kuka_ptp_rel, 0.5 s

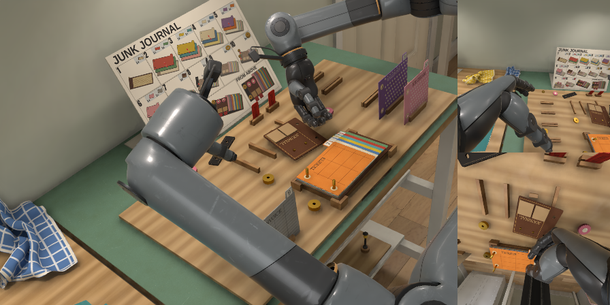R joints 73 43 -75 63 -55 98 -104, 498 -22 899, -76 61 -21, 7 -23 -97, 11, tips 17 33 123, 25 60 125, 6 61 124, -14 61 121. L joints 14 75 21 88 -82 86 -155, 515 377 1087, -2 -61 -79, -98 -12 12, 96, tips 17 13 122, 29 -106 123, 6 -107 125, -18 -107 121. Torso joints 553. Base. Camera 68 865 1581, 49 -63 -61, -84 -52 -14

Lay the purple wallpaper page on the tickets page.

R: PTP_REL {A1 2.41, A2 -5.87, A3 -1.12, A4 -12.32, A5 -0.13, A6 3.66, A7 -4.93}
L: PTP_REL {A1 8.47, A2 0.35, A3 -8.68, A4 -5.77, A5 -0.73, A6 -1.38, A7 -1.53}
SET_base({forward -30.2, left 0.0, turn_left 0.03})
